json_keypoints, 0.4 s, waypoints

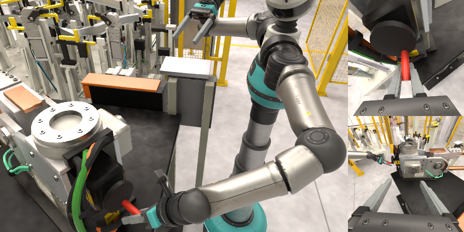R 323 36 475, 42 76 -50, 83 -54 -12, 80. L 389 533 184, 72 -15 -67, -47 -82 -33, 18. Camera 220 882 828, 13 -77 -63, -99 -17 1
{"right": {"points": [273.5, -55.4, 535.2, 281.7, 62.4, 480.8, 365.1, 8.6, 468.8]}, "left": {"points": [302.3, 550.6, 265.4, 380.1, 517.2, 178.3, 398.1, 548.2, 190.7]}}

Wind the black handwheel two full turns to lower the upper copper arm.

{"right": {"points": [270.8, -59.1, 535.6, 279.2, 58.9, 481.6, 362.6, 5.1, 469.6]}, "left": {"points": [287.2, 528.0, 292.8, 365.5, 497.0, 205.6, 381.5, 524.6, 216.8]}}
